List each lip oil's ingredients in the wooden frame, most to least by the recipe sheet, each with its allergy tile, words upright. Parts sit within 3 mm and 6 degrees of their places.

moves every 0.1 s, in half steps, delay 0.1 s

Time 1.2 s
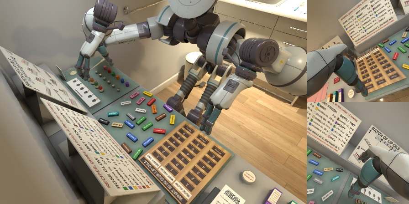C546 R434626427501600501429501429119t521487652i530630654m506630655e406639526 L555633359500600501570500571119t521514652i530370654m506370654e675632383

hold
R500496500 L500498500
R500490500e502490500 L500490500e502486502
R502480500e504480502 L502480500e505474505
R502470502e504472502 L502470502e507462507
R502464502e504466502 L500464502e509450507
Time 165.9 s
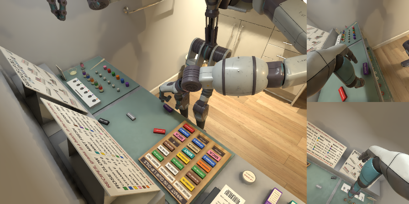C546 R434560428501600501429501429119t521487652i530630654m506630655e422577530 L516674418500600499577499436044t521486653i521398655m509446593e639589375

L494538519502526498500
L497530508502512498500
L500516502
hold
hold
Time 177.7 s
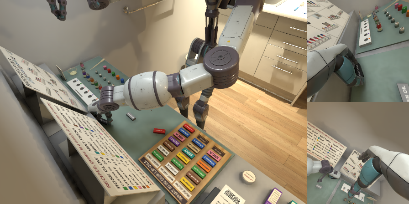C546 R434560428501600501429501429119t521487652i530630654m506630655e422577530 L429687402500600500591500458033t521479653i522406654m509446589e558599387

L523448495500502500500t501486498m500500496
L548450490500504500500m500500496
L579456479500506500500m500500496
L606462470502510498500e600474456
L623478466502512498500m500500496e612480459
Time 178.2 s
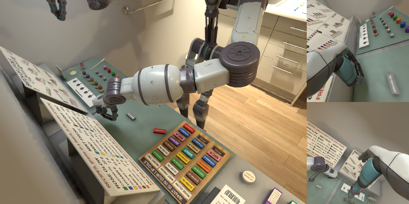C546 R434560428501600501429501429119t521487652i530630654m506630655e422577530 L438675400500600499590500456033t522479653i522406654m509446583e569591380

L629494465502512498500e619490468
L633502468502512498500e622498476
L631500465502512498500m500499499e621496482
L631502465502512498500e618494490
L631502465502512498500e615492496
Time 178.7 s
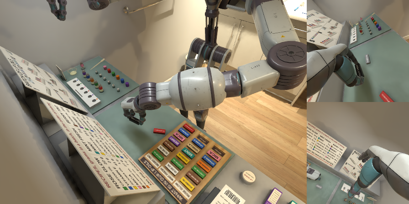C546 R434560428501600501429501429119t521487652i530630654m506630655e422577530 L476672390499600499584500445033t522479653i522406654m509445579e601588371

L631500465502512498500e615488502
L633502468502512498500e612488507
L631500465500512498500e609486513
L631500465500512498500e605484517
L631502465502512496500e600482522
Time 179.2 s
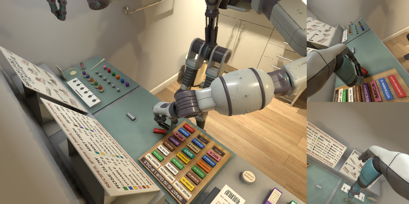C546 R434559427501600501429501429119t521487652i530630654m506630655e422577530 L512672381499600499577500436033t522479653i522406654m509445579e633585372

L631502465502512496500e596480526
L625500467502512498500e589476527
L618508470502510498500e577480527
L594524475500508498500e556492523
L567538482500506498500e531498514
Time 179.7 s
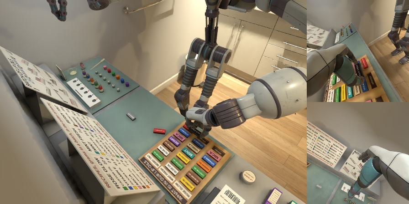C546 R434560428501600501429501429119t521487652i530630654m506630655e422577530 L542673373499600500571501430033t522479653i522406654m509445579e659579379

L539546491
L517536492500502498500
L504520497
hold
hold
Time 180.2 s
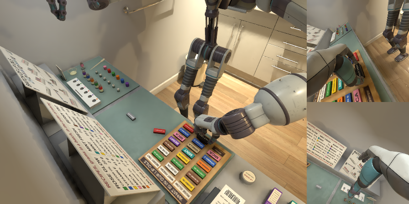C546 R434560427501600501429501429119t521487652i530630654m506630655e422577530 L552682370500600500569500427033t522479653i522406654m509445579e663580381

hold
L500502500
L500504500
L500506500
L500506500
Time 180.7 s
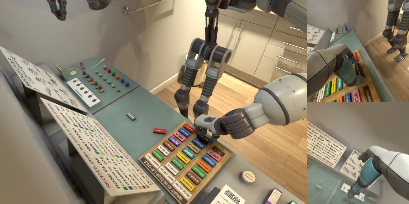C546 R434560427501600501429501429119t521487652i530630654m506630655e422577530 L552682370500600500569500427033t522479653i522406654m509445579e663580381

L500504500
L500502500
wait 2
L500498500
L500496500
L498496498502502500500
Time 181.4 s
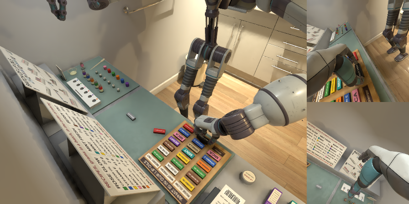C546 R434560427501600501429501429119t521487652i530630654m506630655e422577530 L552683370500600500569500427033t522479653i522406654m509445579e662581381

L498500498
L498504500
L500506500
L500504500
hold
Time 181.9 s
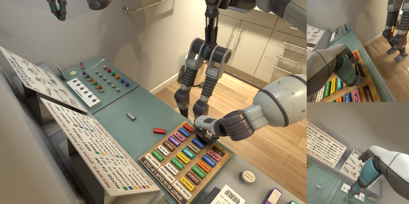C546 R434560427501600501429501429119t521487652i530630654m506630655e422577530 L552683370500600501568501427033t522479653i522406654m509445579e662581381

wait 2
Lt501493499i501507499
Lt500499500i500501500
Lt500501500i500499500
hold
Lt500501500i500499500
Lt500501500i500499500
Lt500505500i500495500m500500501
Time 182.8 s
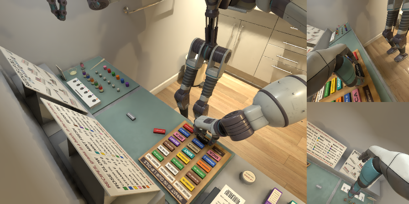C546 R434559428501600501429501429119t521487652i530630654m506630655e422577530 L552683370500600501568501427036t522481653i522404655m509445579e662581381

Li500495500m500501507
Lt500503500m500500507
Lm500500507
L500490500m500500507
L500468500t499499500m500501506
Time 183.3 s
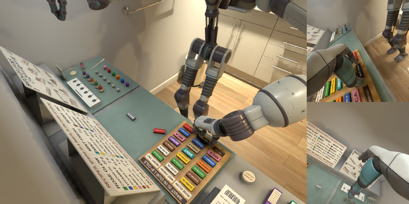C546 R434560428501600501429501429119t521487652i530630654m506630655e422577530 L552683370500600501568501427043t522486653i522399655m509445586e662581381

L490458503500496500500t499501500i500498500m500500504
L471464511500488500500
L441476519500478500500
L410488527500468500500e464502484
L389498533498460500500
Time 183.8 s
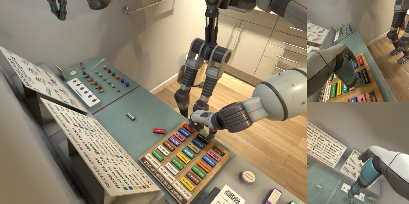C546 R434559428501600501429501429119t521487652i530630654m506630655e422577530 L546675372500600501574500433044t521486653i522397655m509445592e661580380

L380500540498456500500m500500501
L380500542500454502500
L385498539500456502500e426508477
L401504534500464504500e430506481
L422518527498472504500
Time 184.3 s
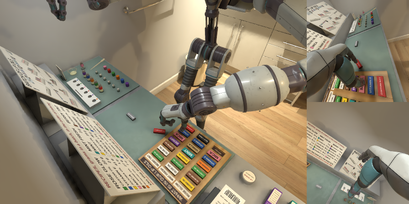C546 R434560428501600501429501429119t521487652i530630654m506630655e422577530 L515675382502600501595498467045t521487653i522397655m509445593e643582374

L452530516498480502500
L477534509
L492526503500496502500
L498512500
L500504500
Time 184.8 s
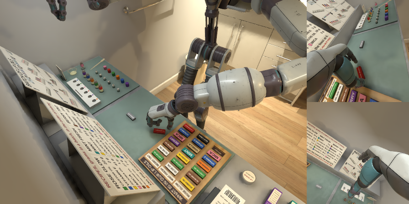C546 R434560427501600501429501429119t521487652i530630654m506630655e422577530 L502681386501600501598499483045t521487653i522397655m509445593e633586373

hold
hold
hold
L500512500
L500522500
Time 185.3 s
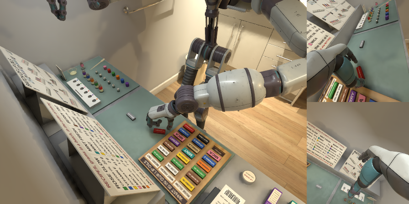C546 R434560428501600501429501429119t521487652i530630654m506630655e422577530 L502682386501600500599499483045t521487653i522397655m509445593e633587373

L500524500
L500520500t500498500i500502500
L500514500t500494500i500505500
Lt500491500i500509500
L500502500t500490500i500506500
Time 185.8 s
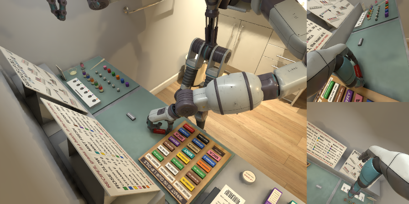C546 R434559427501600501429501429119t521487652i530630654m506630655e422577530 L502687386501600500599499483043t521486653i522398655m509445593e632589373

Lt500497500m500500499
Lt501494499i501508499m500500496
Lt501489498i501513498
L500496500t501488498m500500496
L500478500t501486498i502514498m500500496
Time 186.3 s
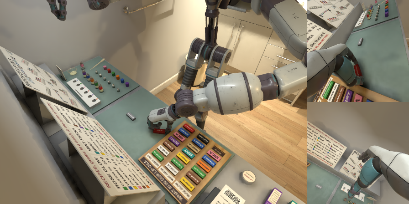C546 R434559428501600501429501429119t521487652i530630654m506630655e422577530 L502687386501600500599499483033t521479653i522405654m509445590e632589373

L502458498498498500500m500500496
L513450493500484500500m500500496e528474499
L530452485500466500500m500500496e548480506
L547466477500450500500e568506518
L558478473500438500500m500500496e574518525
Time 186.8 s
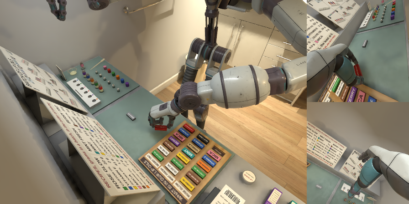C546 R434560428501600501429501429119t521487652i530630654m506630655e422577530 L505677384501600500600499495032t521478653i522405654m509445584e638585374

L562486469500430500500e568512524
L562492467500426500500e556508523
L567498466500422500500m500499498e546508520
L575502463498414500500e536508516
L582502457498406498500e525510513
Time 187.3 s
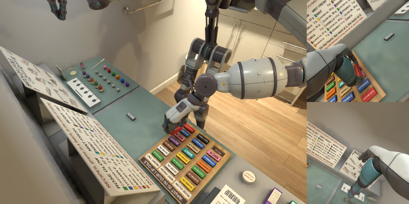C546 R434559427501600501429501429119t521487652i530630654m506630655e422576530 L521674377500600501586499551032t521478653i522405654m509445580e655588380

L584500456498402498500e511510509
L588502456498400498500e500512504
L588504456498400496500e492514499
L586504456498402496500e486516496
L582502455499404494500e483508494
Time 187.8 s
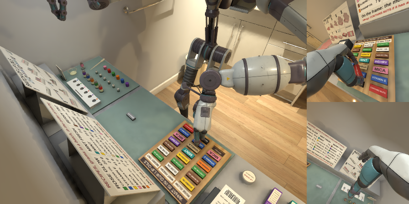C546 R434560428501600501429501429119t521487652i530630654m506630655e422577530 L546674365498600501505499600033t521478653i522405654m509444578e660590382

L579506459501410494500e481506494
L564514467501428494500
L547530477501446494500
L528536487500468496500
L513536495500486496500
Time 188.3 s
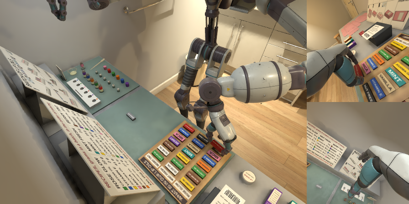C546 R434560428501600501429501429119t521487652i530630654m506630655e422577530 L564677355499600499436500577033t521478653i522405654m509444578e657592382

L504524498500494498500
L500508500500498498500
L500500502
hold
hold
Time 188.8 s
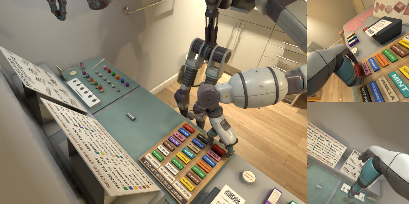C546 R434559428501600501429501429119t521487652i530630654m506630655e422576530 L566681354501600500431501572033t521478653i522405654m509444578e656595382

hold
L500504500
L500506500500502500500
L500506500
L500506500
L500506500
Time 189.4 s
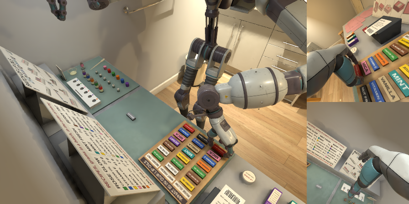C546 R434560428501600501429501429119t521487652i530630654m506630655e422577530 L566682354501600500432501573033t521478653i522405654m509444578e656595382

L500504500
L500502500
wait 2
Lt501490499i501510499
Lt500497500i500504500
Lt500501500i500499500
hold
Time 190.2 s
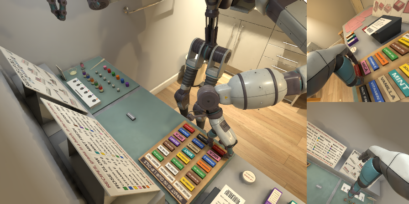C546 R434559428501600501429501429119t521487652i530630654m506630655e422577530 L566683354501600500432501573034t521479653i522405654m509444578e656596382

Li500499500
Lt500501500i500499500
Lt500503500i500497500
Lt500505500i500496500
Lt500504500m500501502
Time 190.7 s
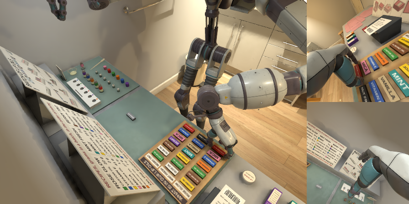C546 R434560428501600501429501429119t521487652i530630654m506630655e422577530 L566683354501600500432501573038t521482653i522402654m509444578e656596382

Lm500501507
L500496500m500500507
L500480500m500500507
L502460502m500500507
L509434507m500501506e518466498
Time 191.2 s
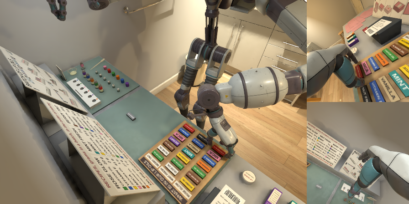C546 R434560427501600501429501429119t521487652i530630654m506630655e422577530 L566680354501600500432501573042t521485653i522399654m509445587e656595382

L519416512m500500504e528456499
L530412520
L543424529
L548434534
L552444538
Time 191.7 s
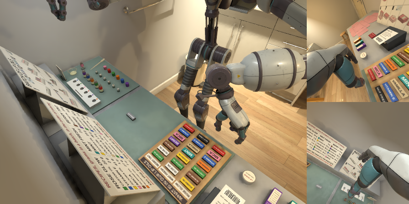C546 R434559428501600501429501429119t521487652i530630654m506630655e422577530 L574659360500600499432501573042t521485653i522399654m509445592e665585383

L552456536m500500501
L546466534
L535476526
L522486517
L511496507
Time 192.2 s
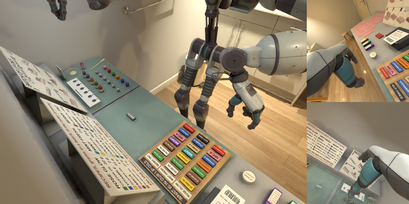C546 R434559428501600501429501429119t521487652i530630654m506630655e422577530 L585650368500600499432501573042t521485653i522399654m509445593e678575389

hold
hold
hold
L500498500
hold
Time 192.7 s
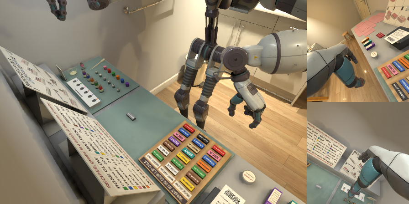C546 R434560427501600501429501429119t521487652i530630654m506630655e422577530 L586649369501600500432501573042t521485653i522399654m509445593e679574390

hold
hold
hold
hold
hold
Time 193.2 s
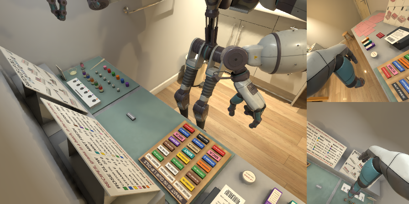C546 R434560427501600501429501429119t521487652i530630654m506630655e422577530 L586649369501600500432501573042t521485653i522399654m509445593e679574390

hold
hold
hold
hold
hold
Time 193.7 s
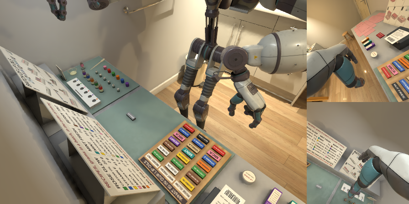C546 R434559428501600501429501429119t521487652i530630654m506630655e422577530 L586649369501600500432501573042t521485653i522399654m509445593e679574390

done
